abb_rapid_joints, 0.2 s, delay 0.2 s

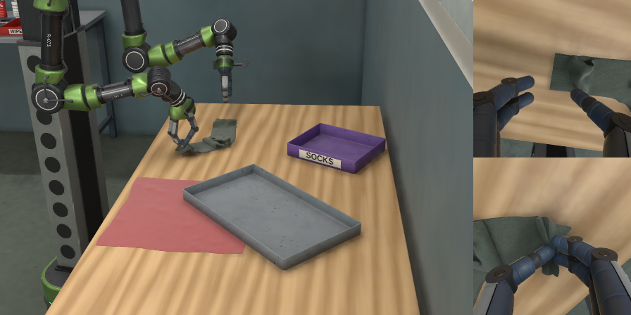R joints -16 -18 120 22 -68 146, 381 -95 42, 0 0 -100, -67 -74 0, 0, tips 0 -6 142, 12 8 145, -12 8 145. L joints 11 -5 118 41 -104 109, 429 214 100, 0 0 -100, 27 -96 0, 45, tips 0 32 146, 12 -30 147, -12 -30 147. Torso joints 658. Base. Camera 1128 -1854 877, -28 86 -43, 96 29 -3
T_ROB_R: MoveAbsJ [-16.1,-17.7,119.8,21.6,-68.2,146.1], vmax, fine, tool0;
T_ROB_R: g_MoveTo 0.0;
T_ROB_R: Set_thumb [0.0,-5.8,142.5];
T_ROB_R: Set_index [11.5,7.8,145.0];
T_ROB_R: Set_middle [-11.5,7.6,144.8];
T_ROB_L: MoveAbsJ [10.6,-5.0,118.3,41.4,-104.4,108.8], vmax, fine, tool0;
T_ROB_L: g_MoveTo 44.8;
T_ROB_L: Set_thumb [0.0,31.9,145.5];
T_ROB_L: Set_index [11.5,-30.0,146.6];
T_ROB_L: Set_middle [-11.5,-30.1,146.6];
Set_torso [657.9];
Set_base [0.0,0.0,0.0];

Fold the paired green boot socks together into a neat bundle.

T_ROB_R: MoveAbsJ [-20.4,-10.0,119.0,20.6,-74.7,149.0], vmax, fine, tool0;
T_ROB_R: g_MoveTo 0.3;
T_ROB_R: Set_thumb [0.0,1.2,140.5];
T_ROB_R: Set_index [11.5,2.0,142.8];
T_ROB_R: Set_middle [-11.5,1.6,142.8];
T_ROB_L: MoveAbsJ [10.6,-5.0,118.2,41.4,-104.4,108.7], vmax, fine, tool0;
T_ROB_L: Set_thumb [0.0,31.2,145.5];
T_ROB_L: Set_index [11.5,-30.4,146.2];
T_ROB_L: Set_middle [-11.5,-30.7,146.3];
